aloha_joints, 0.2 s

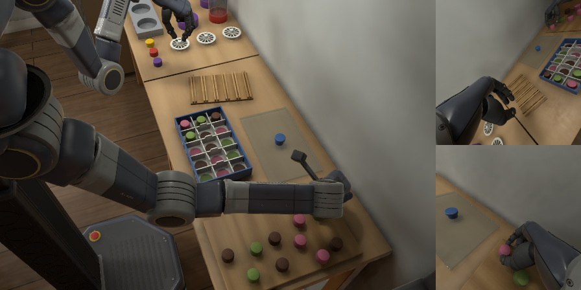R joints 7 40 11 44 31 -63 -37, 634 -192 40, -10 31 -94, 95 31 0, 12, tips 15 28 125, 15 67 126, 6 43 74, -10 40 66, -21 39 60. L joints 19 19 22 117 27 -112 -45, 399 325 212, 0 0 -100, -94 33 0, 13, tips 15 -33 124, 24 -61 126, 6 -61 126, -10 -40 66, -22 -39 59. Torso joints 726. Base. Camera 249 -578 852, 18 59 -79, 96 -29 0
[0.327, 0.330, 0.382, 2.041, 0.467, -1.961, -0.786, 0.14, 0.015, -0.033, 0.124, 0.024, -0.061, 0.126, 0.006, -0.061, 0.126, -0.010, -0.040, 0.066, -0.022, -0.039, 0.059, 0.120, 0.700, 0.188, 0.770, 0.534, -1.102, -0.646, 0.13, 0.015, 0.028, 0.125, 0.015, 0.067, 0.126, 0.006, 0.043, 0.074, -0.010, 0.040, 0.066, -0.021, 0.039, 0.060, 0.726, 0.000, 0.000, 0.000]

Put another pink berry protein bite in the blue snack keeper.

[0.327, 0.330, 0.382, 2.041, 0.467, -1.961, -0.786, 0.14, 0.015, -0.033, 0.124, 0.024, -0.060, 0.126, 0.006, -0.061, 0.125, -0.010, -0.040, 0.066, -0.022, -0.039, 0.059, 0.120, 0.698, 0.188, 0.776, 0.534, -1.106, -0.644, 0.00, 0.015, 0.031, 0.124, 0.015, 0.063, 0.125, 0.006, 0.043, 0.073, -0.010, 0.040, 0.065, -0.021, 0.039, 0.058, 0.726, 0.000, 0.000, 0.000]
